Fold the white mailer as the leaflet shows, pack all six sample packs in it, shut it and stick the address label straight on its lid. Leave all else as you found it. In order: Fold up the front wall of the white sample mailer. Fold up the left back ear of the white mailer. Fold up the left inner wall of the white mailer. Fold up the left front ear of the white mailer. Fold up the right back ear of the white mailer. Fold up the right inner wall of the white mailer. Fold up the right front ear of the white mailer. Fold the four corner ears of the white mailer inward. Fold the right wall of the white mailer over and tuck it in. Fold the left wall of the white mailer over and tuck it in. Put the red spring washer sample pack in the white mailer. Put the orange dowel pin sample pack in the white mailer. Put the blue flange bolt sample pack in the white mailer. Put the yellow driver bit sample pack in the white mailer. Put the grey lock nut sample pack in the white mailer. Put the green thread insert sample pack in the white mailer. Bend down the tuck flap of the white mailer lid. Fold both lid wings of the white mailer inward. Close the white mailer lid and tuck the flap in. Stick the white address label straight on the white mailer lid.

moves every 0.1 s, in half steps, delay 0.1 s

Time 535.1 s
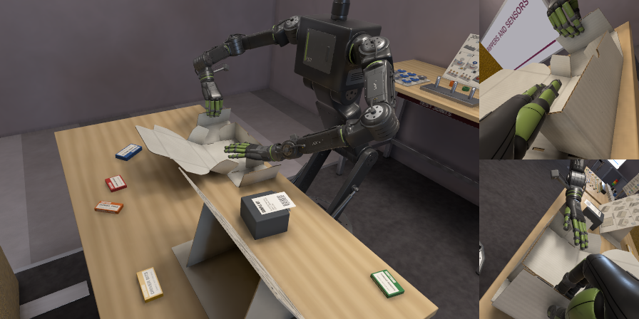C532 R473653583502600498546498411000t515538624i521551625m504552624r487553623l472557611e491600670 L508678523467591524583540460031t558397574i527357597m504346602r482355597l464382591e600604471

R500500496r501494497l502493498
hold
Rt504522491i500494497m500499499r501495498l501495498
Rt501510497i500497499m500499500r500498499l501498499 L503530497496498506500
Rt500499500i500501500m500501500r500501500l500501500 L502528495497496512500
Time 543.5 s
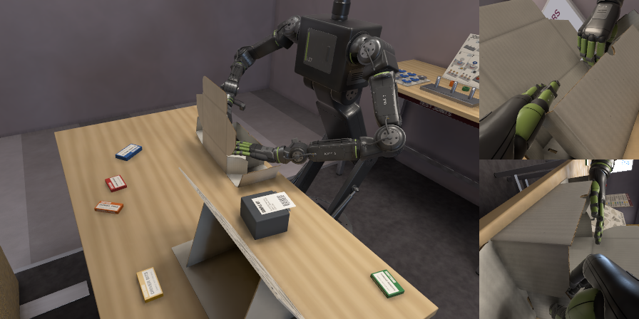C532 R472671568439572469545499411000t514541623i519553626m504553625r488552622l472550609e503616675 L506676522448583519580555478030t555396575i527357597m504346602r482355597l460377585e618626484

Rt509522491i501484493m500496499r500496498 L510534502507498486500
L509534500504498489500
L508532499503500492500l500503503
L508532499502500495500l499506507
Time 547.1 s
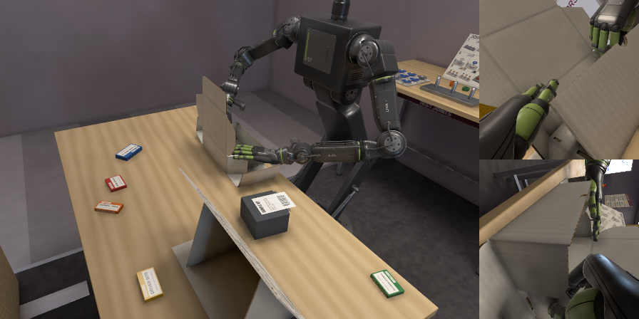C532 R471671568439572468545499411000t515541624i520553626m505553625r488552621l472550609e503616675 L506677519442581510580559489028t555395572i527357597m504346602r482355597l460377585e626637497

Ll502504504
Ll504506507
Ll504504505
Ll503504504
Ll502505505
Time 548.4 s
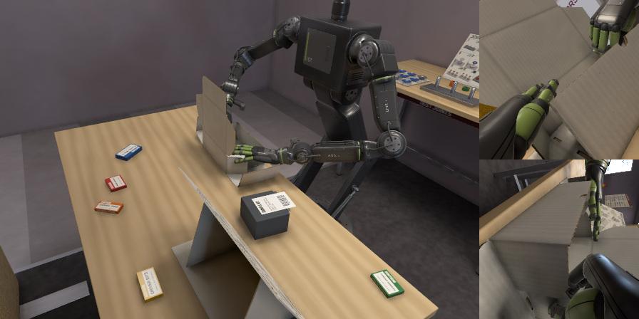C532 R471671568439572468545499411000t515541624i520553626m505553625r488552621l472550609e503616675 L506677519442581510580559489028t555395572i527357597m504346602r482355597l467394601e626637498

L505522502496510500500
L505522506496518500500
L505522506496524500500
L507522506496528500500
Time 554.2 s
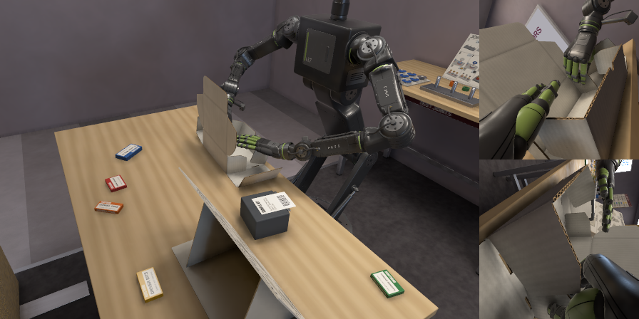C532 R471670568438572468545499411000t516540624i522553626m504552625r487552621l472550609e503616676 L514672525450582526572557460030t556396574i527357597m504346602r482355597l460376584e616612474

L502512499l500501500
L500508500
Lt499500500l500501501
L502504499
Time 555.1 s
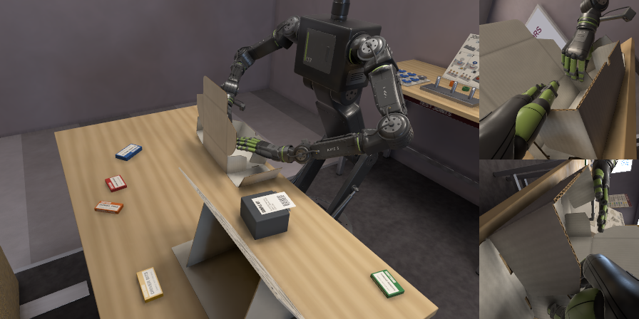C532 R471670568438572468545499411000t516540624i522553626m504552625r487552621l472550609e503616676 L513674524450582526572557461029t555396574i527357597m504346602r482355597l460377585e615612474

L482508489t501501500
L481508491t498500500
L482506490t501500500
L485506491500500500500t493497500
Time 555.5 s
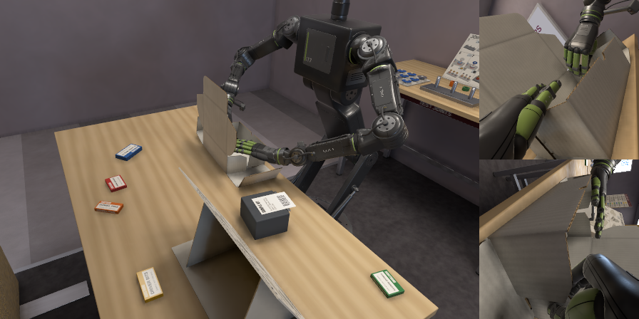C532 R471670568438572468545499411000t516540624i522553626m504552625r487552621l472550609e503617676 L509676522450582526572557460030t557397574i527357597m504346602r482355597l460377585e610612474

L494506496503500497500t499500500
L503506501505500491500t499500500
L505506502504500489500t504502500
L506506504503500492500
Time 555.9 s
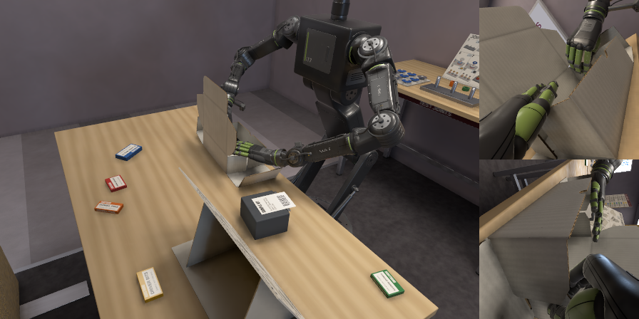C532 R471670568438572468545499411000t516540624i522553626m504552625r487552621l472550609e503617676 L508676521453584528575554462029t553395574i527357597m504346602r482355597l460377585e608610474

hold
Lt503501500
L503504501500500500500t503501500
hold
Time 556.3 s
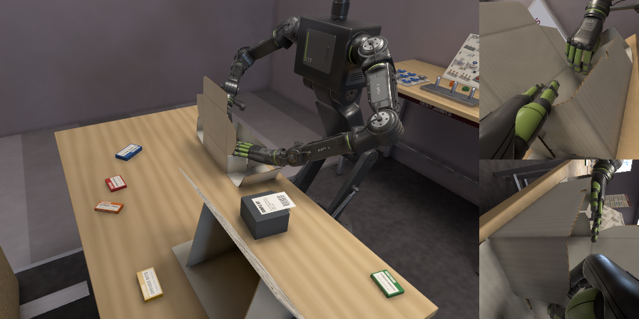C532 R471670568438572468545499411000t516540624i522553626m504552625r487552621l472550609e503617676 L508677522456585530576553463030t556396574i527357597m504346602r482355597l460377585e606609473

hold
L504504500498502501500t500500501
L503508503498504501500
L502510504500506500500
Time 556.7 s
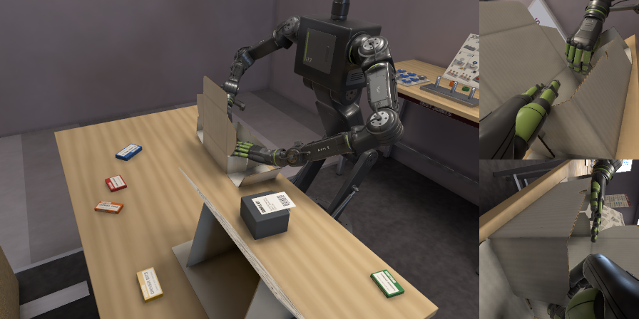C532 R471670568438572468545499411000t516540624i522553626m504552625r487552621l472550609e503617676 L508677522457585530576553462029t556396574i527357597m504346602r482355597l460377585e605608473

L504510505502504495500t501501501
L508510503501502493500t502501501
L511510504501500493500
L509512505502502495500t502501501
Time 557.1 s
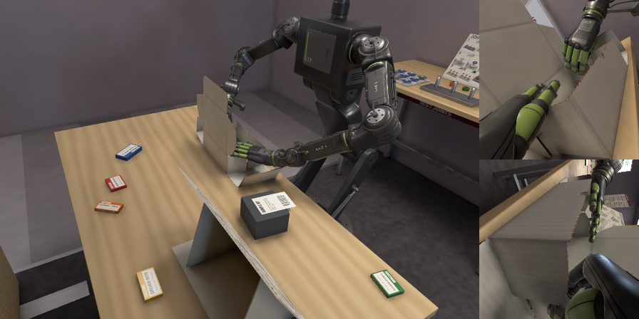C532 R471670568438572468545499411000t516540624i522553626m504552625r487552621l472550609e503617676 L509677522461586533577550461030t556396574i527357597m504346602r482355597l460376584e603605472

Rt498519493i498483492 L506512504503504497500
L506510504501508497500l500502503
L506512504499510498500l500503503
Rt500519492i501481491 L505512506497508499500t501501500l500503503
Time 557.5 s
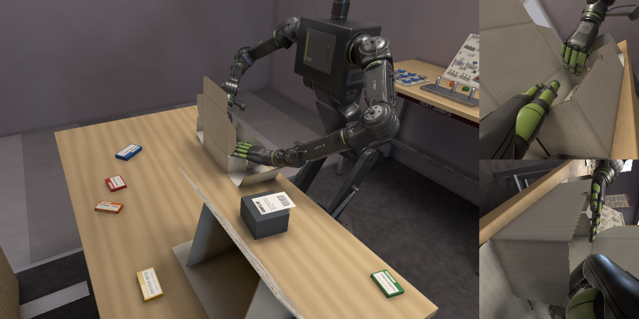C532 R472671568438572468545499411000t514540624i517553625m504553625r487552621l472550609e503617676 L509677523463586536576550458030t555396575i527357597m504346602r482355597l460375583e599603471

hold
L506512504499502498500l500503503
Ri498483492 Lt503502501l500503503
Lt504502501l500503504
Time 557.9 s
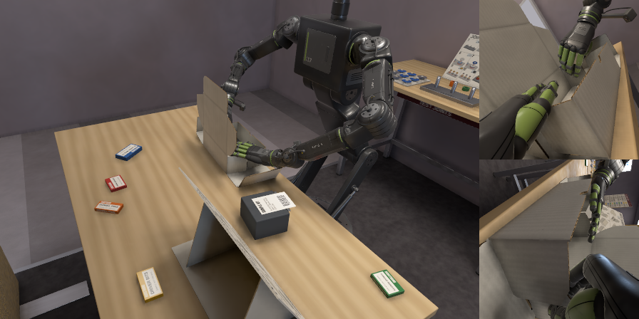C532 R472671568438572468545499411000t515540624i522552626m504552625r487552621l472550609e503617676 L509678523465586536575549456029t554396574i527357597m504346602r482355597l460378585e598602471

L505512502497502503500t504502501
L502508499491502515500t504502501
L499506498488498521500t504502501l500501501
L503508497490490516500l500499499
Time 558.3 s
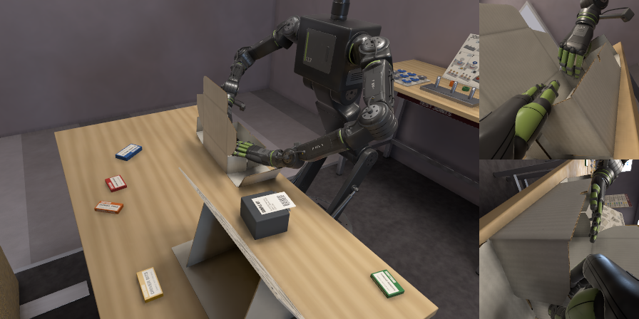C532 R472671568438572468545499411000t515540624i521553626m504552625r487552621l472550609e503617676 L508677523458584533571553454030t555396574i527357597m504346602r482355597l460380588e601605472

L507510497493484510500l500498497
L512512497497482503500t501501501l500498498
L513512499499486498500
Rt501520492 L512514501502492495500
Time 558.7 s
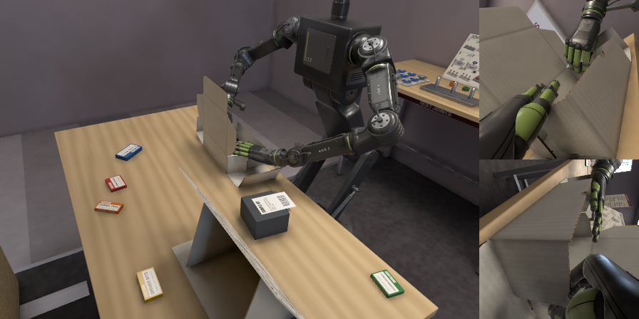C532 R472671568438572468545499411000t515540624i521553626m504552625r487552621l472550609e503617676 L508677522453584527575554462029t555396574i527357597m504346602r482355597l460377585e608611474

L511516504505496491500t502501501
hold
Lt503502501l499500500
hold
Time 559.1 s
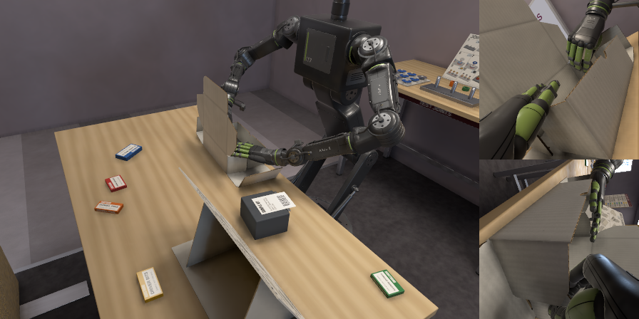C532 R472671568438572468545499411000t515540624i521553626m504552625r487552621l472550609e503617676 L509677522456585529578552465029t554396574i527357597m504346602r482355597l460376584e608610473

hold
L507512501
Lt503501501l500501500
L506512504t502501501
L505512506t503502501l500502502
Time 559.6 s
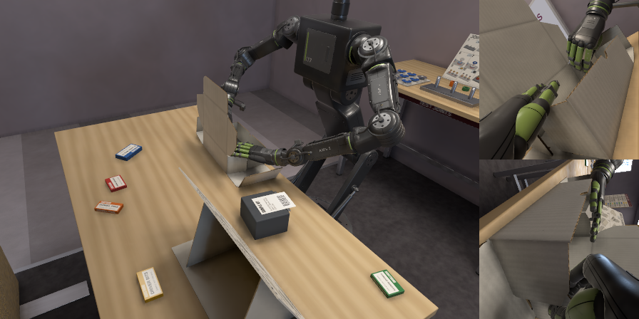C532 R472671568438572468545499411000t515540624i521553626m504552625r487552621l472550609e503617676 L509677522457585529578552465029t556396574i527357597m504346602r482355597l460376584e608610473

Rt502520492i498482491 Lt504502501
Lt503502501l500502502
L505512502t503502501l500502502
Ll500502502
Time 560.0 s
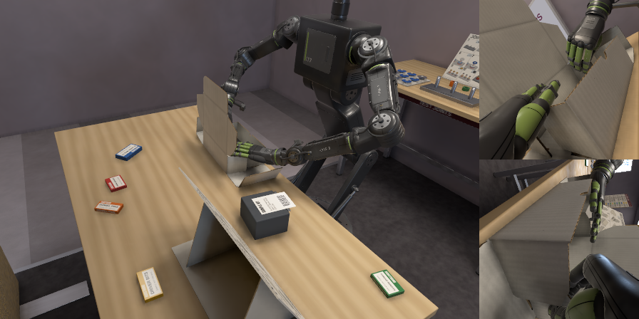C532 R472671568438572468545499411000t515540624i521552625m504552625r487552621l472550609e503617676 L509677523457585529578552465029t555396574i527357597m504346602r482355597l460378585e607610473

Lt503502501l499500501
hold
Ll502504505
Ll505505506
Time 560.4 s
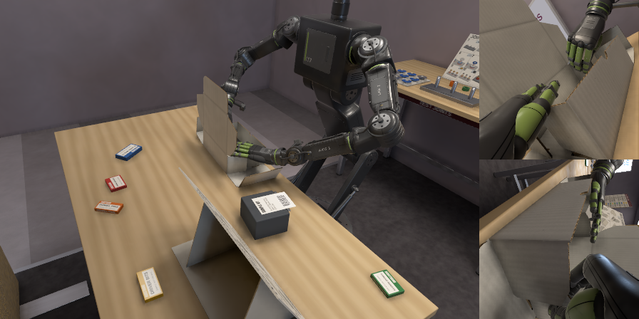C532 R472671568438572468545499411000t515540624i521552625m504552625r487552621l472550609e503617676 L508677523457585529578552465030t555396574i527357597m504346602r482355597l460377586e607610473

Ll507504506
hold
Ll502503503
hold
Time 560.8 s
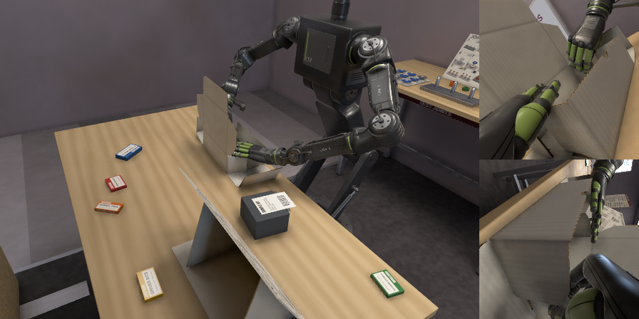C532 R472671568438572468545499411000t515540624i521552625m504552625r487552621l472550609e503617676 L508677522456585529578552465030t556397575i527357597m504346602r482355597l466379588e608610474

Ll500502503
hold
Rt503520492
hold
